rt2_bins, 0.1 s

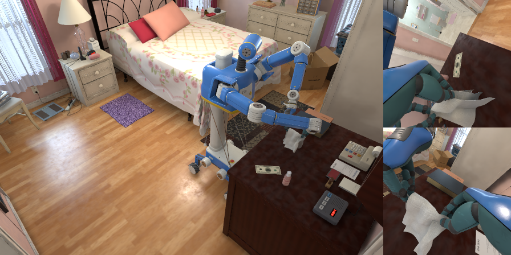R 632 -68 1002, -25 -4 -97, -4 100 -4, 0, tips 14 41 122, 21 55 124, 4 57 124. L 526 -68 995, 39 -5 -92, -4 100 -7, 0, tips 13 -41 125, 16 -53 126, 6 -45 63. Base. Camera 1011 -1387 2121, -55 51 -66, 69 72 -2

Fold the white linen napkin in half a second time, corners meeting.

0 128 128 128 128 128 128 255 128 128 128 128 128 128 128 128 128 128 128 128 128 128 128 255 128 128 128 128 128 128 128 128 128 128 128 128
